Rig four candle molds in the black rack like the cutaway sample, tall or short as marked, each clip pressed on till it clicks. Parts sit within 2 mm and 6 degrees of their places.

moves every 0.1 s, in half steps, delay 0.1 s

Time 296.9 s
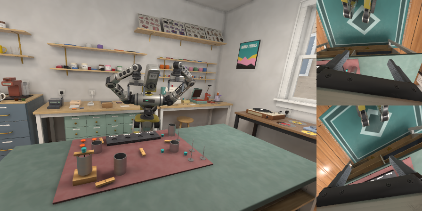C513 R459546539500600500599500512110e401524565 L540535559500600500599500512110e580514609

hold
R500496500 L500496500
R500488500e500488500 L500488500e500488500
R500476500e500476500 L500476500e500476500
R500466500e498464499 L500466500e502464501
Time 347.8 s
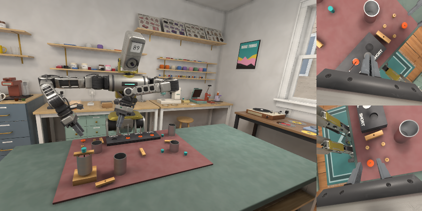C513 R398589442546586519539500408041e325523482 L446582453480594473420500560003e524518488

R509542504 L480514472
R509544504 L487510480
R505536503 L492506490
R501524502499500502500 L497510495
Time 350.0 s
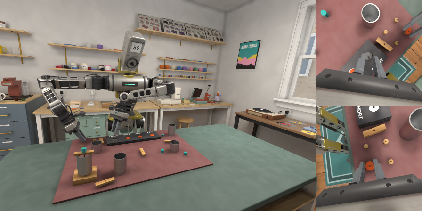C513 R400599443546587520539500408025e327524479 L442588447480594473420500560023e519522486

R531410502 L530426495500500500505
R559410503 L560434491502500501510
R592434503e533482445 L591466484e569478537
R612464505e551478422 L610492481501500498507
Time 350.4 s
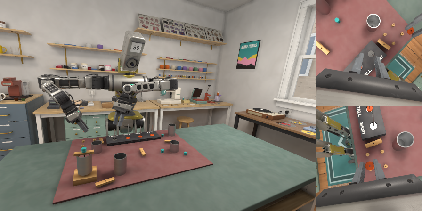C513 R406583443546587519539500408025e327523479 L448574447480594473420500560033e526515489

R616484506e561480419 L619500479501500498500
R597498507e561486431 L619500481502500499507
R569500504 L619500481
R541500500 L618500483502500499507
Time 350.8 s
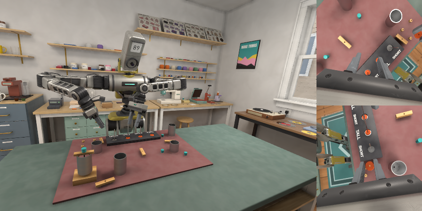C513 R429578444545587520540500408025e339518462 L472573442480594473420500560047e542515499

R520500501 L618500483
R510502501 L617502481501500498507
L617500479
L617502481501500498507
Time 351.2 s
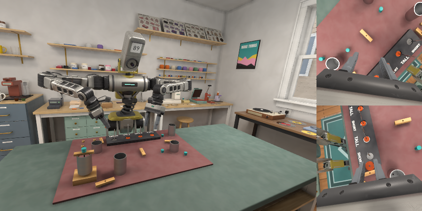C513 R435578445546587520539500408025e343518459 L498573439481595474420500560061e552517510

L619508481
L608520483502500499504e515506522
L590536486
L561544489
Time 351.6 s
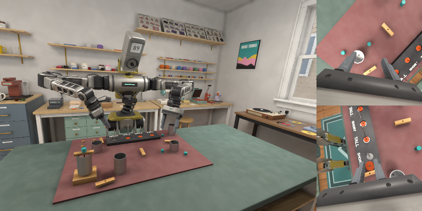C513 R435578445546587520539500408025e343517458 L524576434481595475420500560072e558520516

L530542495
L511528499
L502516501
L500508500
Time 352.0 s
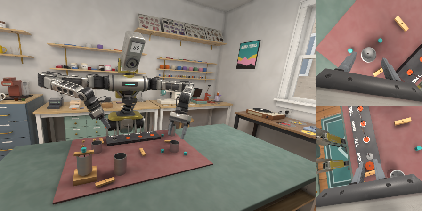C513 R435578445546587520539500408025e343517458 L531584434481595476420500561072e558523517

hold
hold
hold
R514502508
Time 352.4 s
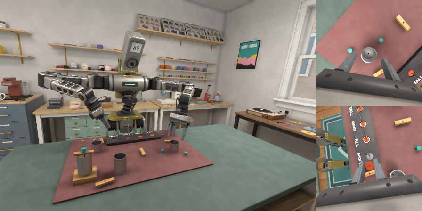C513 R435578445546587520539500408025e343517458 L530584434482595476420500560072e558523517

R529506514
R537508516
R535508515
R526506513
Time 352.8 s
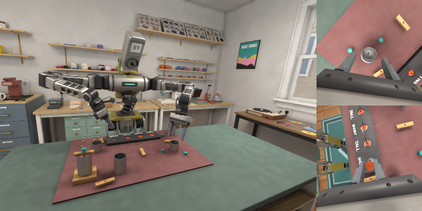C513 R441579447546587520539500408025e347517456 L530584434482595475420500560072e558523517

R514504508
R506506502
R502512501 L501502498
R500520500 L497514495
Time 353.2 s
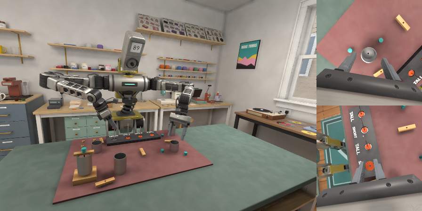C513 R444581449546587520539500408025e350517453 L530584434482595475420500560072e558523517

R500528500 L494530492
R500542500 L492540490
R498554499 L492542492
R500554500 L495532495
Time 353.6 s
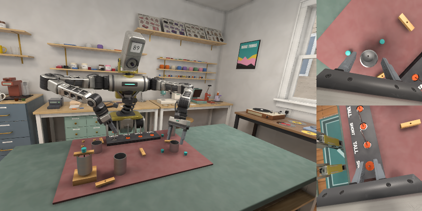C513 R444588449546587520539500408025e351520453 L529591432481595476420500560072e556526515

R500546500 L499522498
R500532500 L500512500
R500518500 L500508500
R500508500
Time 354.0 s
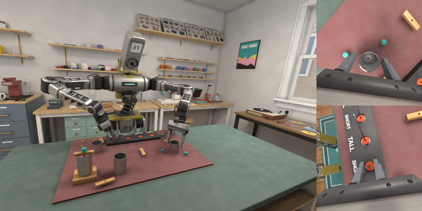C513 R444597449546587520539500408025e352524451 L529595431481595476420500560072e555528514

hold
L500500500
L500500500500500500474
hold
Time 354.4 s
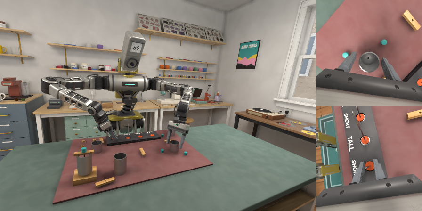C513 R444597449546587520539500408025e352524451 L529595431482595475420500560072e555528514

hold
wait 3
R500500500500500500515
R500500500500500500510
hold
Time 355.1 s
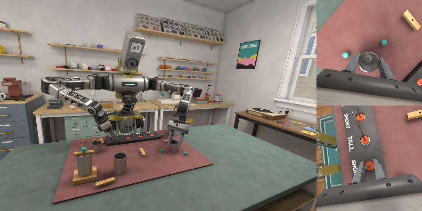C513 R444597449546587520539500408040e352524451 L529595431482595476420500560051e555529514

hold
R500490500 L500488500
R500470500 L500468500
R500442500 L500436500
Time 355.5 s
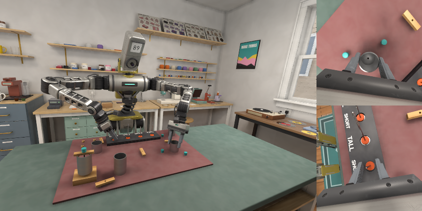C513 R444596449546587520539500408035e352524451 L529595431482595476420500560051e555528514

R500414500e485464511 L497406503
R491410485500500500509e484464512 L487388511500502500500
R476430459e479478515 L471386523500504500500
R460468432501500498520e482498514 L450404541500510500500
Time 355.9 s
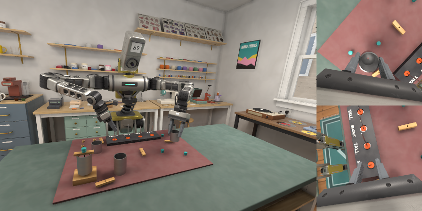C513 R443581447546587519539500408037e349518454 L528577432481595475421500561051e557520515

R450506413e487508509 L428430555500514500500
R449530410502500501511 L413462570502516501500
R452534415 L404484576502518501500
R461528434500500500503 L401498578499518502500
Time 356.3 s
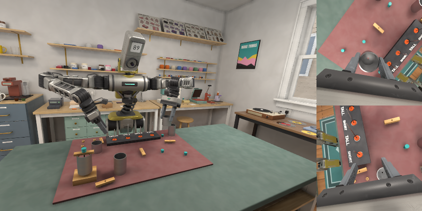C513 R432580428546586520539501408068e347519455 L511561445479595477427501569051e559512520

R472518456 L401510579499518502500e499492502
R484510473 L408524575502516501500
R494506484498500501500 L419538566502512501500
R498504493 L437544550501508502500
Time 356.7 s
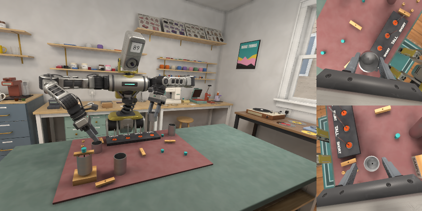C513 R427583420547586520539500408071e348521455 L494563460477595479435501576051e559511520

R499500498 L463538530
R498500499500500500504 L481528516500502500500
L490516506
R500500500 L495508503
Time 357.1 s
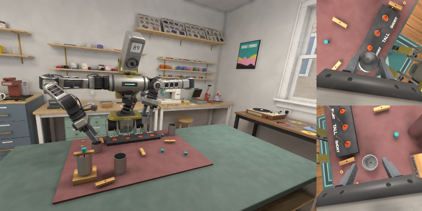C513 R427584419546587520539500408072e348521454 L484570467476595480438500578051e558514518

R500500500500500500497
hold
hold
hold
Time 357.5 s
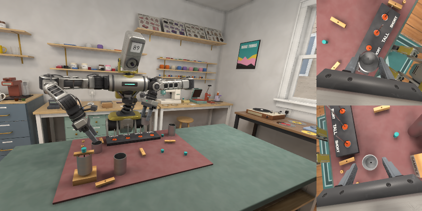C513 R427584419546586520539500408072e348521454 L484572467476595480438501579051e558515517

hold
L490504491
L478508482
L471508478
L473506478
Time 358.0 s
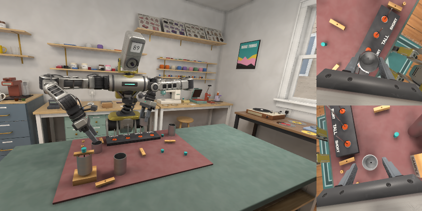C513 R427584419546587520539500408072e348521454 L481573465476595481438500579051e556515514

L481504485
L489504493
L497508497
R502502501 L498512499
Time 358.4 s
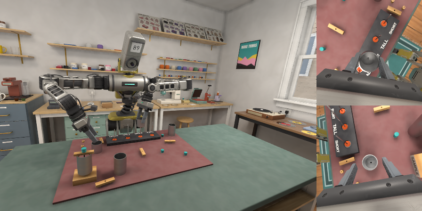C513 R427584419546587520539500408072e348521454 L477574462476595480438501579051e552516510

R506514502 L500520500
R509528504 L500528500
R509538504 L502542499
R509542504 L502556501e501522498
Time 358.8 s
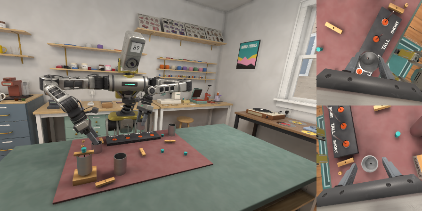C513 R428588420546587520539500408072e349522454 L477579462476595480438501579051e552518509

R505534503 L500556500
R501522502 L500548500
R500512500500502500500 L500532500
R500508500 L500518500
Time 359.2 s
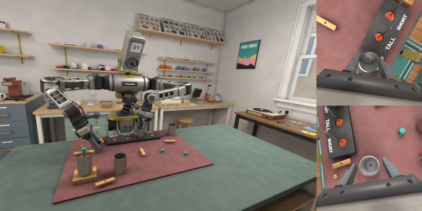C513 R429594420546586520539500408072e350524453 L477590462476595481438500579051e552523509

hold
hold
R500500500500500500473
hold
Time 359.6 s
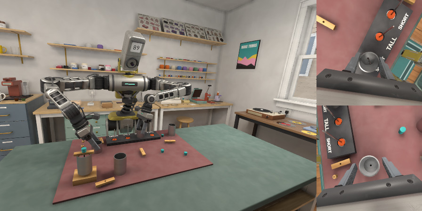C513 R429595420546586520539500408069e351525453 L477591462476595480438501579051e552524509

hold
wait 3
L500504500502500501514
L500504500502500501509
L499502502500500500500
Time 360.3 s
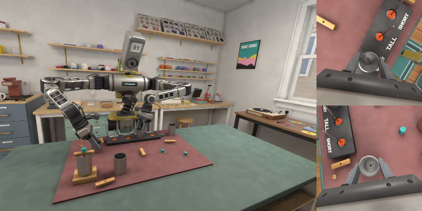C513 R429595420546586520539500408051e351525453 L477591462476595481438500579053e552524509

hold
R500490500 L500488500
R500472500 L501468498
R501446504 L508438502
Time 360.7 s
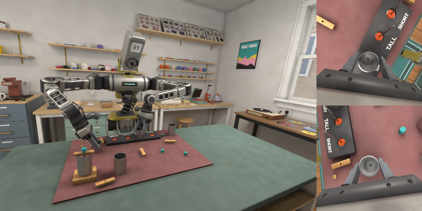C513 R429594420546586520539500408051e350524453 L477591462476595481438500579060e552524509

R503422513 L518412509499500502504
R505412535e479466517 L544422520497500503500
R509420562e474468522 L580462535494500507500
R511440577 L606496546493500511500
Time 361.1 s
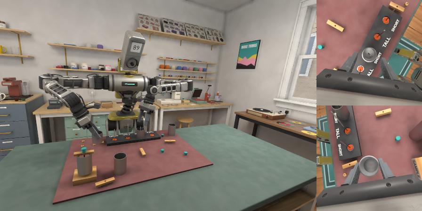C513 R430580424546587519539500408051e347519455 L482576464475595480438500579064e556517515

R512466580 L613508550493500511500
R509486567 L612510548494500509505
R504496547 L612510548494500509500
R503498528 L610510547494500509500
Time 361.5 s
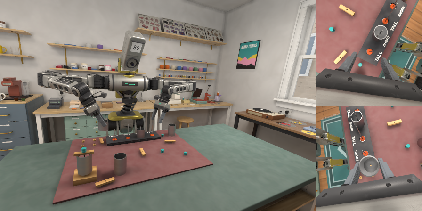C513 R432571439546587519539500408051e342517460 L505576474468591474438500578069e568521544

R502500515 L604508546494500509500
R500500506 L584508536494502507503
L557506525497502505500
L536504513
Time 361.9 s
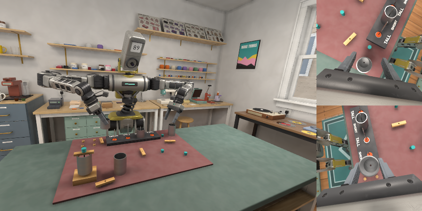C513 R432571443546586519539500408051e341517461 L528578484461587470438500579072e568523571

L519502507500500500500
L510500503
L504500501
hold
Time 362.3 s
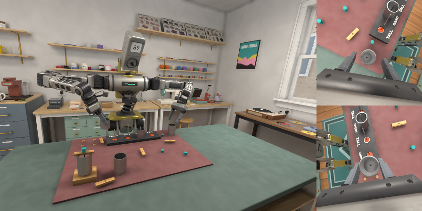C513 R432571443546586520539500408051e341517461 L531578486461587469439500579072e568523573

hold
R520504509
R539506518
R548508523
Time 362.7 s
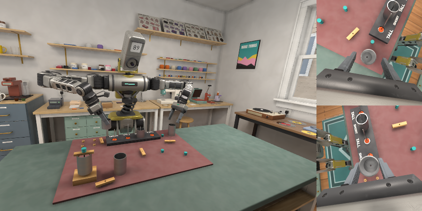C513 R435572445546586520539500408051e341517460 L531578486461587470439500579072e568523573

R546508520
R535506515e523490481
R519504507
R508504502
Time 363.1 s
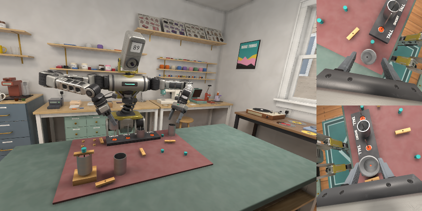C513 R443573448546587520539500408051e348516455 L531578486461587470439500579072e568523573

R502512501 L498502499
R500520500 L495514497
R500530500 L491530494499500502500
R500544500 L491540494
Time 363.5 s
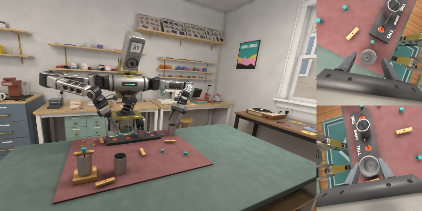C513 R444576449546586520539500408051e349516454 L531580485461587470439500579072e568523572

R500554500 L493542496
R498556499 L495532497
R498548499 L497520497
R500532500 L499512498
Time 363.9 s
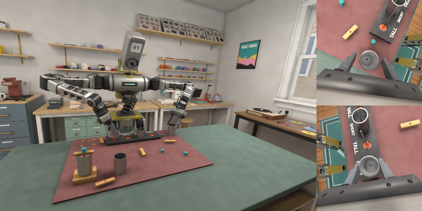C513 R444587449546586520539500408051e350520453 L529587484460586469439500579072e568525570

R500518500 L500508500
hold
hold
L500500500500498500473
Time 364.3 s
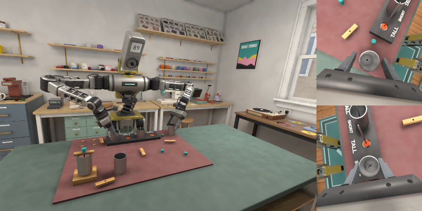C513 R444591449546586520539500408051e351522452 L529589484460586469439500579072e568525569

hold
L500500500500500500500
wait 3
R499502498
R499502498500500500514
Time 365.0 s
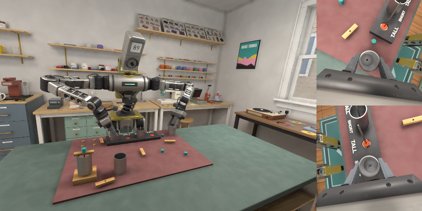C513 R444591449546586520539500408051e351522452 L529589484460586469438500579051e568525569

R499502498499500502510
hold
hold
R500496500 L500496500
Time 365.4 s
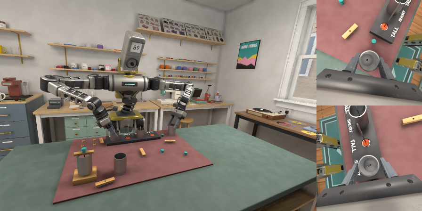C513 R444591448546587520539500408061e351522452 L529589484460587469438500579051e568525569

R500480500 L500480500
R500458500 L500456500
R503428495499502498500e492468508 L496426499500502500500e500482506
R508412479500510500505 L487402495498504499500e502480499
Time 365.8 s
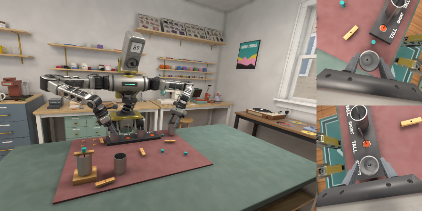C513 R444587448546587520539500408061e350520453 L529584484460586469438500578051e568524570

R521436443500526500500 L466396487500512500500e503480474
R536474408500542500500 L445406480500520500500e505478448
R544500386500552500500 L427434471500526500500e505476425
R543508381500554500500 L421462469500528500500
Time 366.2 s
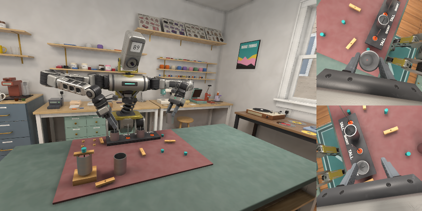C513 R448574437549587511522500402066e353514452 L523564482458587472445500583051e569520565

R543508383500554500500 L438484476500522500500
R543508383498554499504 L459494483499514502500
R543510383498556499500 L478498490499508502500
R541510385498554499504e576496477 L489500495
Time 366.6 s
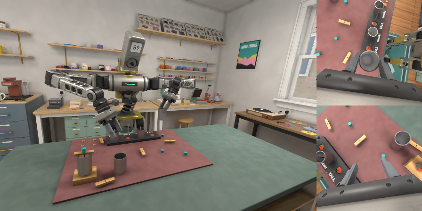C513 R457575412549587492483500401068e365514445 L509559476455587479459500591051e569517551

R534510393498550499500e577494481 L496500499500502500500
R531508407498544499500 L498500499
R522506431498532499500
R514504456498520499500
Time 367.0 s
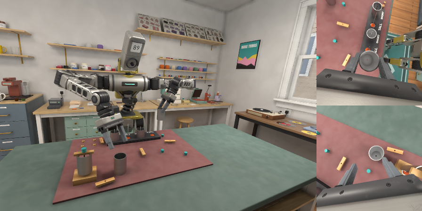C513 R465577390543587475449500414072e381513441 L508559476454587480461500592051e569517549

R507502475498512499500
R504502486500506500500
hold
hold
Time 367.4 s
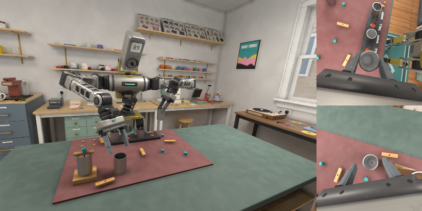C513 R467577384540586470440500420072e387514440 L508559476454587480461500592051e569517549

hold
L479502492
L458506485
R500500500500502500500 L448508478
